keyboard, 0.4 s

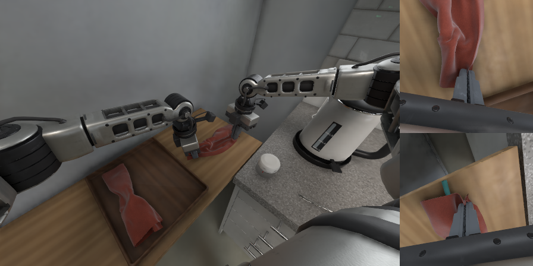R 141 429 416, -10 99 -7, 58 0 -82, 2. L -19 427 322, 17 98 4, 22 0 -98, 2. Base. Head -22 45. Camera 443, 0 71 71, 100 0 0

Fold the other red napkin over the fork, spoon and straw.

R> r13 w1 q1 x2 L> r12 s1 q1 x2
